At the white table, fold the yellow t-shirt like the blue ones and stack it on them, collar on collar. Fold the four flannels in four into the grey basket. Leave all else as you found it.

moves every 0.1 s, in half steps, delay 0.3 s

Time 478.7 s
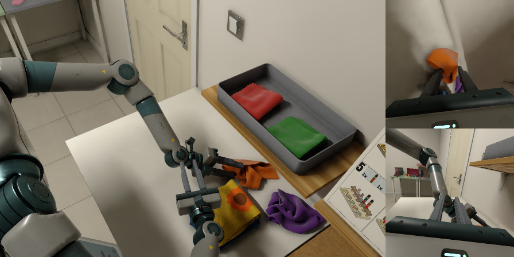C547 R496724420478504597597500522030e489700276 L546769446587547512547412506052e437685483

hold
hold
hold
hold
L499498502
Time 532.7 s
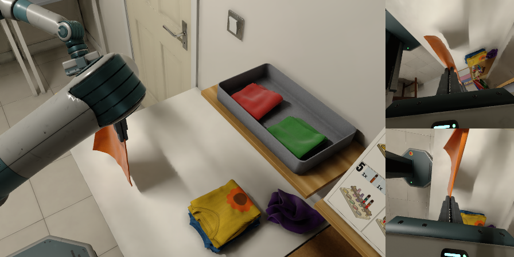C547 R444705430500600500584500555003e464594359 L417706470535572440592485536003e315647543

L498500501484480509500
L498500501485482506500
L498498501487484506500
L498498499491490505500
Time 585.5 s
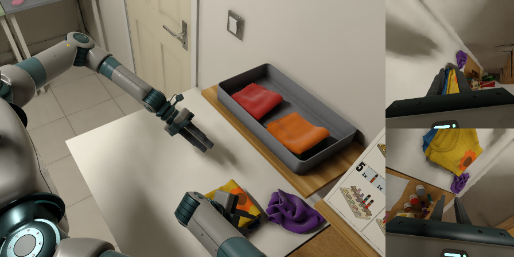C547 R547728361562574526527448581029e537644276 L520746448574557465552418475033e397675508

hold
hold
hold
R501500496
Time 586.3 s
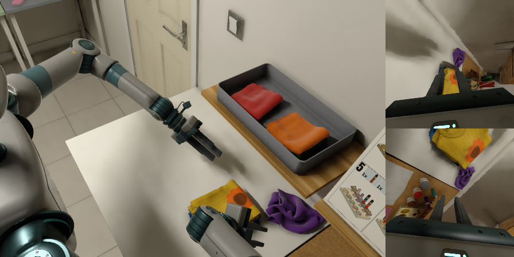C547 R550728357562574526527449581029e542644269 L523746443574557465551418475033e402675501

L512502507496498501500
L530506511492496502500
L547510514488496501500
L558514515486494502505
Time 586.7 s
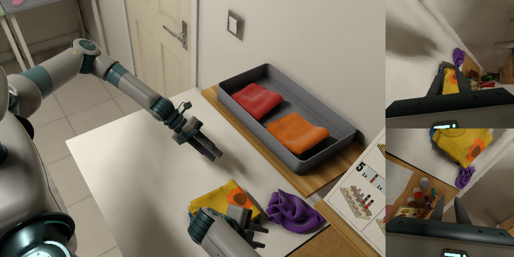C547 R550727357562574526527449581029e542644269 L524747444574557465552418477033e402675501

L566516515484492502500
L570518514484492502497
L573522509484490502500
L574524505484490502500
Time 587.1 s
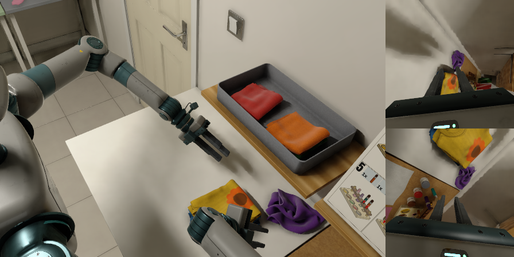C547 R550728357562574526527449581029e542644269 L533749446575555463553417484038e413670499

L573528495485490504500
L575528488486492504500
L575530480488492503500e590518434
L575532471490492503500e578538436
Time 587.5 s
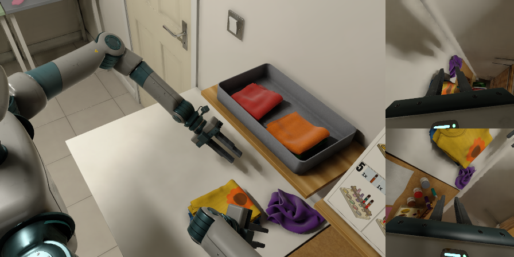C547 R550728357562574526527449581029e542644269 L547754447576552461555417497035e430664491

L572534466490492503500e569546434
L568534461490492503500e561552434
L563530458490492503500e553552436
L555530456490492503500
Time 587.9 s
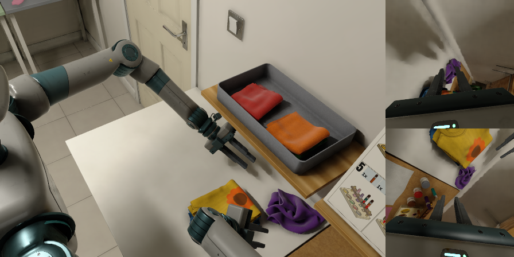C547 R550728357562574526527449581029e542644269 L558759443576551460557418503035e444667481

L547526458492494502500
L538520463494494502500
L524512475496496501500
hold
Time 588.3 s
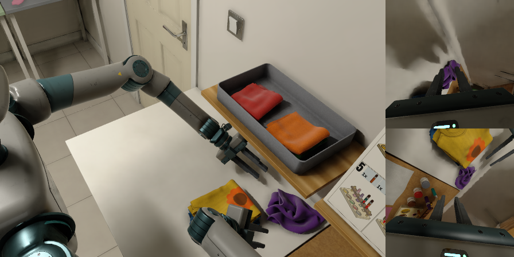C547 R550728357562574526527449581029e542644269 L568764436577550460558419510035e452674471

hold
hold
hold
hold
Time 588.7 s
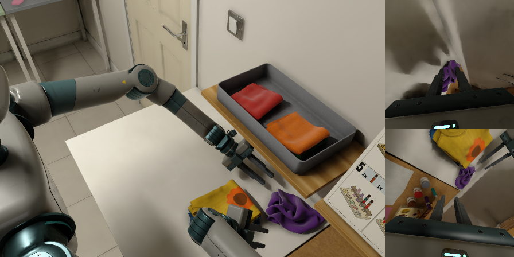C547 R550728357562574526527449581029e542644269 L572766433577550461558420512035e455677467

hold
hold
L496498501
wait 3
L496496499
R498496501 Le500506500
Re499504498 Le499508502
Re497508497 L496496501e500510506
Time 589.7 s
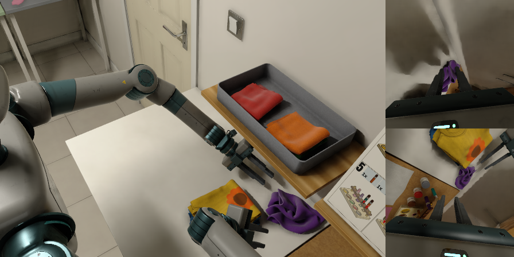C547 R550728357562574526527449581029e542644269 L572766433577550461558420512035e455677467

R496496501e497510495 Le500508508
Re497512495 Le501508510
Re496514493 Le501510510
Re494516493 Le499510511
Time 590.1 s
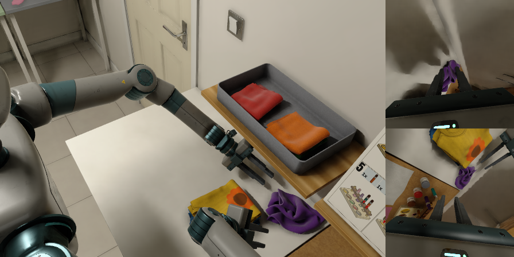C547 R550728357562574526527449581029e542645269 L572766434577550461558420512035e454678468

Re494518491 Le499510511
Re494520491 Le501512510
Re492520492 Le500510508
Re492520492 Le500510508
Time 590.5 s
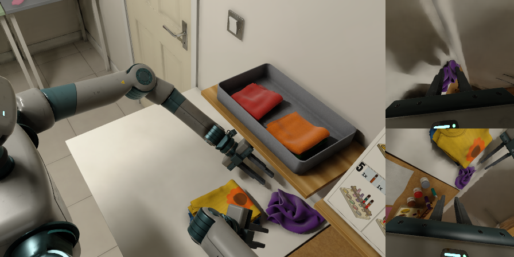C547 R550727357562574526527448581029e541648267 L572766434577550461558420512035e453680471

Re491522490 Le500510508
Re492520492 Le502508506
R498498501e492518494 Le502508501
Re495516495 L496498499e504506499
